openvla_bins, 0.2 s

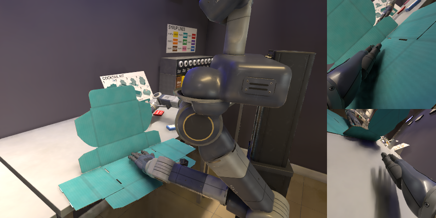R -126 113 1224, -27 96 -9, -45 -20 -87, 30, tips 55 104 75, 27 143 97, 4 154 102, -18 145 97, -40 122 85. L -73 272 859, -21 75 62, 39 65 -65, 26, tips 55 -104 75, 26 -144 97, 4 -148 109, -18 -145 98, -40 -123 85. Base. Camera 1368, 4 -95 -31

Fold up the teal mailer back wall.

128 128 128 128 128 128 79 128 128 128 128 128 128 128 128 128 128 128 128 128 128 128 123 130 129 124 129 127 72 127 127 128 128 128 128 128 128 128 128 128 127 128 128 128 128 128 128
